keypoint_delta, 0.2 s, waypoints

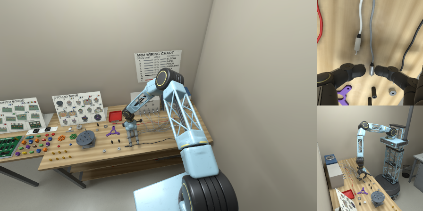R -243 1034 664, -6 99 -8, 34 -5 -94, 17, tips 0 -21 158, 30 122 159, 0 19 160, -30 125 157. Base. Camera 1075, 0 71 70, 100 0 0

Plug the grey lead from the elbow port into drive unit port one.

R498511496498501504501500496t500500500i500503497m500500500r500500500 B500500500
